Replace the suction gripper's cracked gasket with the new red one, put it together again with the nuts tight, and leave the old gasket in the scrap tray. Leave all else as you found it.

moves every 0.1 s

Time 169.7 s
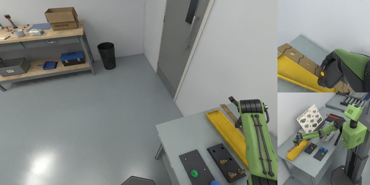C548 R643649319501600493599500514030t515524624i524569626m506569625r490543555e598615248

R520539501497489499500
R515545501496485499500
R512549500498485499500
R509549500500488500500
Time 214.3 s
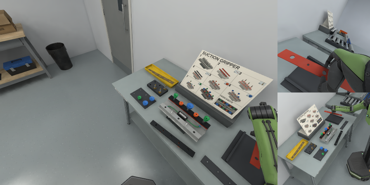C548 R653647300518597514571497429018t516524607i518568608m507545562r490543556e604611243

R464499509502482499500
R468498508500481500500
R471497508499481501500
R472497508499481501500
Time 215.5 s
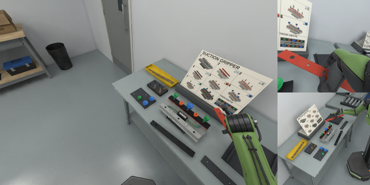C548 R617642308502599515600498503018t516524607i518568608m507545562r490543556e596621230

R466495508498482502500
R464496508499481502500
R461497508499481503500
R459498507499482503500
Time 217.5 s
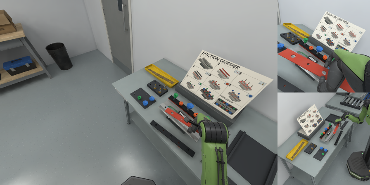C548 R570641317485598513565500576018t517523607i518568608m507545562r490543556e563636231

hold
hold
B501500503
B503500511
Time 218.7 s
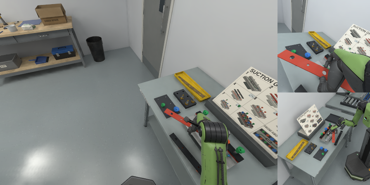C548 R570641317485598513565500576018t516523607i518568608m507545562r490543556e563636228

B523503592
B523503593
B522503590
B521503584
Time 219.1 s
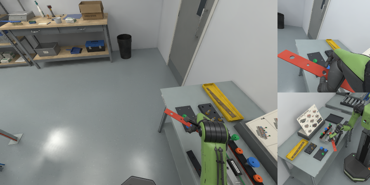C548 R570641317485598513565500576018t516523607i518568608m507545562r490543556e563636228

B520503578
B519502568
B516502558
B513502548
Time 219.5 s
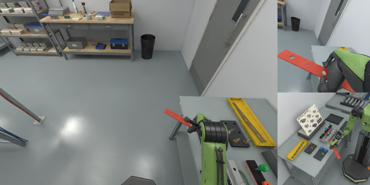C548 R570641317485598512565500576018t516523607i518568608m507545562r490543556e563636229

B510501536
R500499498 B506501522
B503501509
B505501495
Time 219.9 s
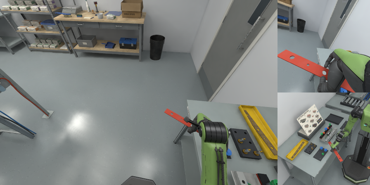C548 R570641316485598513565500576018t516523607i518568608m507545562r490543556e563636231

R500500498 B514501479
B524500464
R501502503 B534500450
B542499438
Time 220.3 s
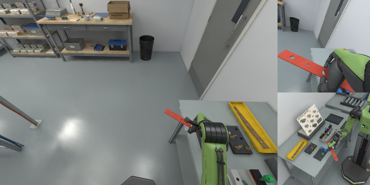C548 R570641316485598513565500576018t516523607i518568608m507545562r490543556e563636230

B549498429
R501500500 B553497422
B554497421
R501500500 B553497422
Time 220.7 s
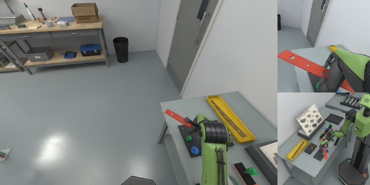C548 R570641316485598513565500576018t516523607i518568608m507545562r490543556e563636229

B550497426
B545497433
Rt501503499 B538498443
B529499458
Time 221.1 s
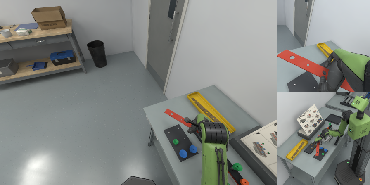C548 R570641316485598513565500576018t516523607i518567607m507545562r490543556e563636229

B519499473
R499499499 B508500487
R498498499 B499500491
B492500484
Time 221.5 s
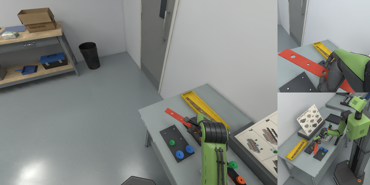C548 R570641316485598512565500576018t517523607i518567607m507545562r490543556e563636231

R500499498 B488500470
B483500456
R501500498 B479501444
B475501434
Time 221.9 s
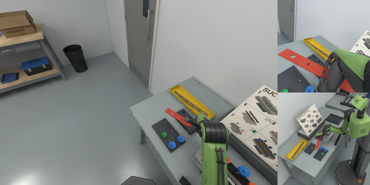C548 R570641316485598512565500576018t517523607i518567607m507545562r490543556e563636233

B472502428
B471502424
B470502420
B470502421
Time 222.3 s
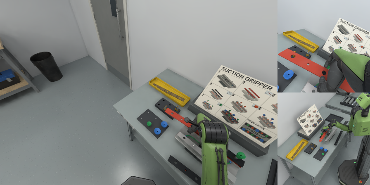C548 R570641316485598513565500576018t517523607i518567607m507545562r490543556e563636234

R500500500 B471502423
B473502428
B476501437
Rt499503498i501494499 B479501447
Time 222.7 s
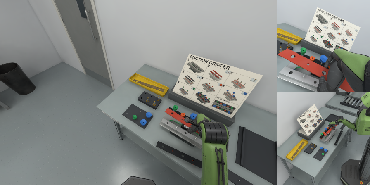C548 R570641316485598513565500576018t517523607i518567607m507545562r490543556e563636233

B484501457
R500500502 B488500468
R500500502 B494500483
R499500502
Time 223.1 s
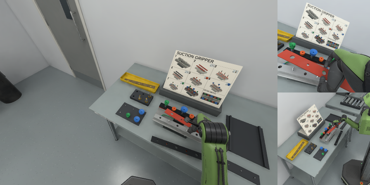C548 R570641317485598513565500576018t516523607i518567609m507545562r490543556e563636231

hold
hold
hold
hold
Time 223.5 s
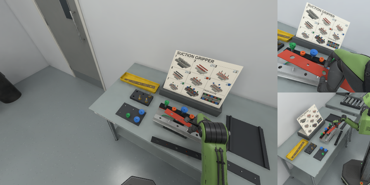C548 R570641316485598513565500576018t516523607i518567609m507545562r490543556e563636231

R493501510501496501500
R485504522501493501500
R481510527501491501500
R482516525501491501500
